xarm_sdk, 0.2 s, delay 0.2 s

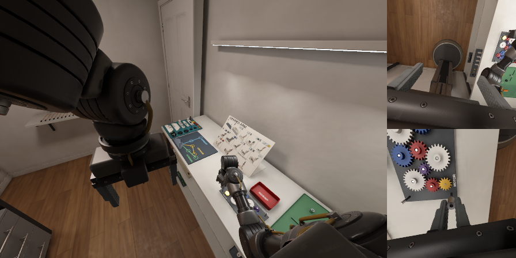R 477 -381 72, 0 0 -100, -26 97 0, 15. L 316 -1 537, 0 0 -100, 0 -100 0, 110. Base. Head -23 34. Camera 132 -35 800, 76 -32 -57, -39 -92 0
right.set_servo_cartesian([477.0, -380.8, 71.7, -179.9, -0.1, -165.2])
right.set_gripper_position(114)
left.set_servo_cartesian([316.4, -1.3, 536.6, 180.0, 0.0, 0.1])
left.set_gripper_position(850)
base.move(0.0, 0.0, 0.0)
head.move(-22.8, 34.4)

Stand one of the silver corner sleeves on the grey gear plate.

right.set_servo_cartesian([477.8, -380.7, 65.0, -179.9, -0.1, -165.1])
right.set_gripper_position(0)
left.set_servo_cartesian([316.4, -1.4, 536.6, 180.0, 0.0, 0.2])
base.move(-0.1, 0.0, 0.0)
